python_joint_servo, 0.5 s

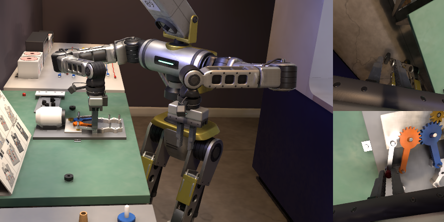R joints 76 41 -79 122 -98 97 -62, 355 -127 950, 0 0 -100, -63 -78 0, 14. L joints 122 67 -116 110 -78 89 48, 400 320 1032, 0 0 -100, 14 -99 0, 26. Torso joints 427. Base. Camera 1380 992 1547, -75 -57 -33, -63 78 7
right.servo_j([1.327, 0.723, -1.381, 2.126, -1.712, 1.689, -1.085])
right.gripper.move(0.014)
left.servo_j([2.123, 1.174, -2.033, 1.920, -1.358, 1.552, 0.834])
left.gripper.move(0.026)
torso.move(0.427)
base.move(0.000, 0.000, 0.000)

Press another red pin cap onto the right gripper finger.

right.servo_j([1.333, 0.723, -1.376, 2.128, -1.704, 1.695, -1.084])
right.gripper.move(0.029)
